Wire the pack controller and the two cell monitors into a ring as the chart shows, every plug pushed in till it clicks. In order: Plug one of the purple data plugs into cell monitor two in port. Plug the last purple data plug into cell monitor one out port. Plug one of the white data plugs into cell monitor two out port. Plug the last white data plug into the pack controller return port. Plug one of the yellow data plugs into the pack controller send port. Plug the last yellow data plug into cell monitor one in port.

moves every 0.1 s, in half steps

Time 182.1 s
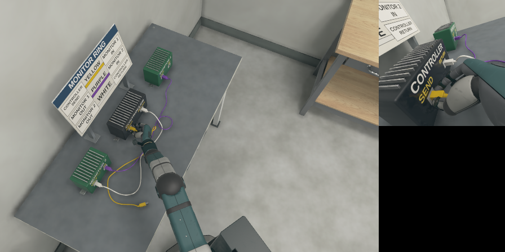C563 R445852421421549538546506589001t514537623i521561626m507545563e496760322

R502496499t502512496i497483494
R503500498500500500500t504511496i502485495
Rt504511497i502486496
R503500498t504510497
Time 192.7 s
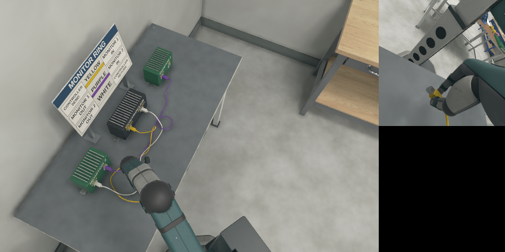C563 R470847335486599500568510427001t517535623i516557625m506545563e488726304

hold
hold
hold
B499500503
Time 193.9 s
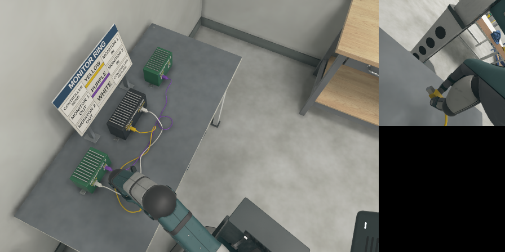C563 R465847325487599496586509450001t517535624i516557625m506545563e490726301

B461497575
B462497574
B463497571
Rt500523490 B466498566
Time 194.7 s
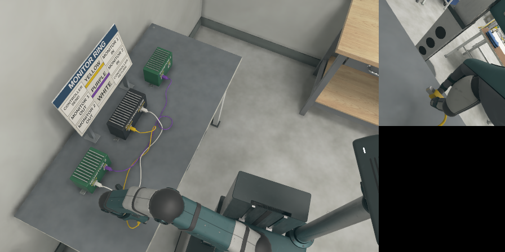C563 R463847312489599492598509484002t516535624i516557625m506545563e495726299

R500500502 B492499515
B496499505
B495499500
B488500499
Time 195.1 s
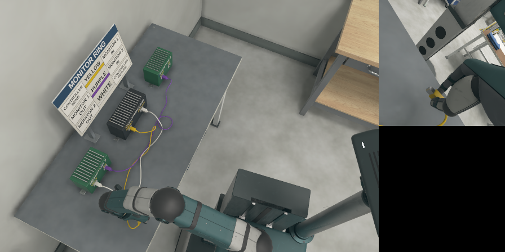C563 R463848312489599491599509486002t516535624i516557625m506545563e496726300

B480500497
B473500495
B466500493
B460500492
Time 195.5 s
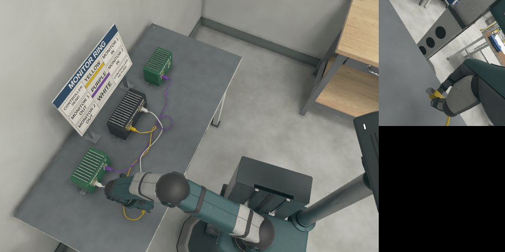C563 R467848326489599492598509485002t515535623i516557625m506545563e499726311

B455500492
B449500491
B444500490
B440501490
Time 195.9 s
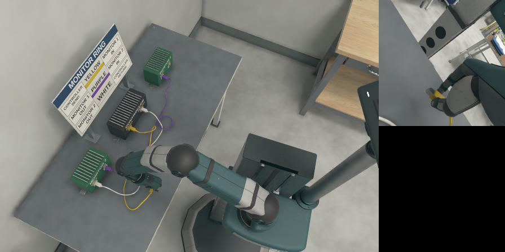C563 R474848350489599492598509483002t514535623i516557625m506545563e506726334

B436501490
B433501491
B431501491
B429501490
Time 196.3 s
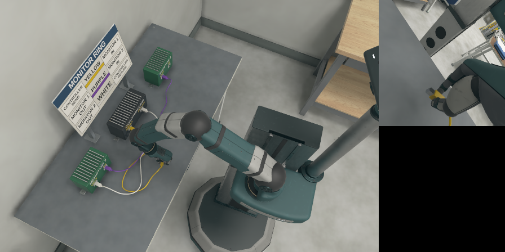C563 R485848382489599492597509480002t514535623i516557625m506545563e516726363

B429501491
B428501491
Rt504523490 B429501491
B430501491
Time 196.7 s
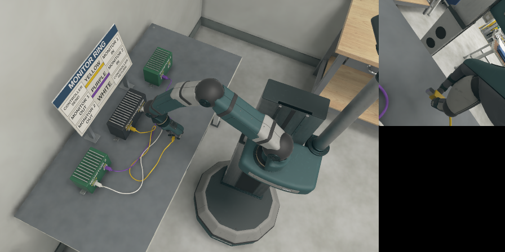C563 R495848410489599492597509477002t515535623i516557625m506545563e527726395

B432501492
B435501492
B439500493
B442500494
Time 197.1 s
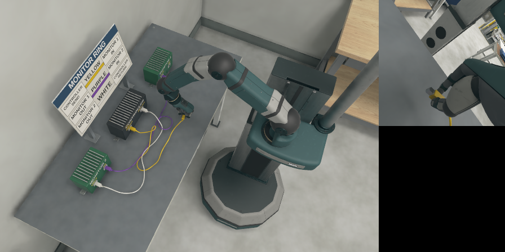C563 R507848440488599492596509475002t515535623i516557625m506545563e539726423

B446500493
B451501492
B458500494
B464500497
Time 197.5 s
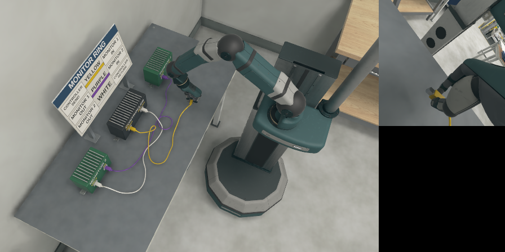C563 R517848463488599493596509473002t515535623i516557625m506545563e548726445

B470500496
B476500496
B484500498
B491500499
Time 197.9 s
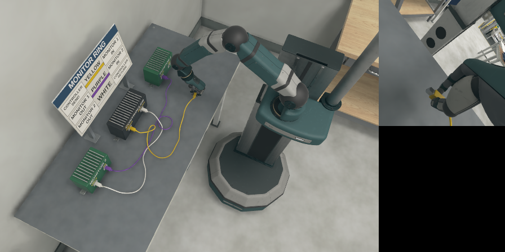C563 R521848473488599493595509472002t515535623i516557625m506545563e552726455

hold
hold
R500500500495488509500 B500500500
R500502502490472519500
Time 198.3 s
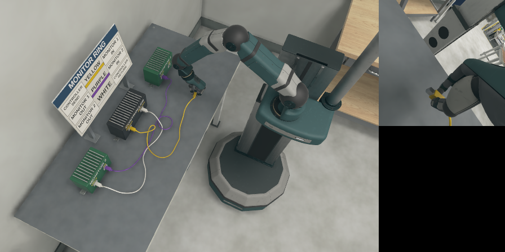C563 R521848473484598489597513478002t515535623i516557625m506545563e553726456

R500502504487460528500
R500502504486450532500
R498504502488444534500
R496504502490440535500
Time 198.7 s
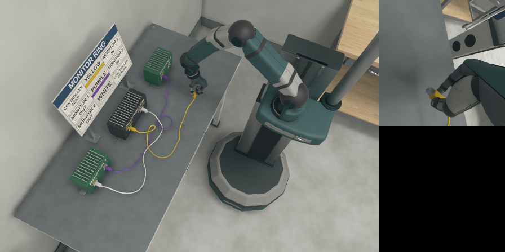C563 R521848473470592473594533507002t515535623i516557625m506545563e558720457

R496504502494438535500
R494502503496436533500
R492502503500434530500
R492504503503434528500
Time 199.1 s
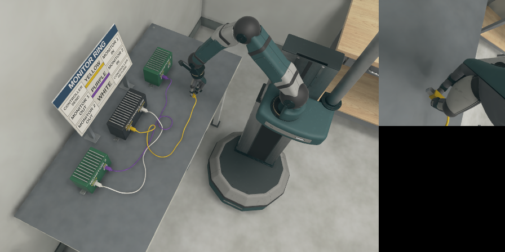C563 R519849473467582454569554547002t515535623i516557625m506545563e562716457

R492504501505434528500
R492502501509434525500t504524490
R492502499511434523500
R492504499515434520500
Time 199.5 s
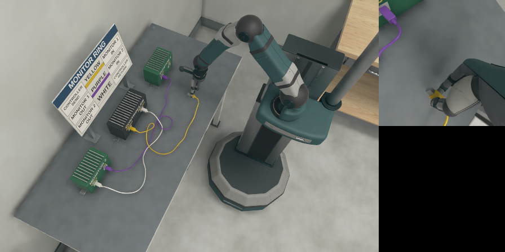C563 R518850473480580444521559578002t516535623i516557625m506545563e563714457

R492504499517434520500
R492504497520434518500
R489504495522436517500
R491504495524436515500
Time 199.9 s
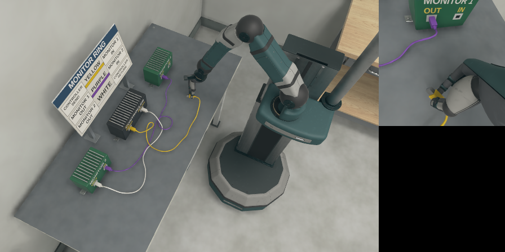C563 R516851473495587451472546584002t516535623i516557625m506545563e564713456

R491504495528436513500
R491504493530436512500
R493504491531438510500
R493506491533438510500
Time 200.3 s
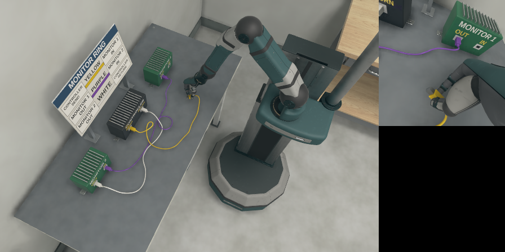C563 R515852473506595470435527571002t516535623i516557625m506545563e563713455

R493506489535438508500
R495506489537440508500
R497506488535446508500
R497508490533454506500
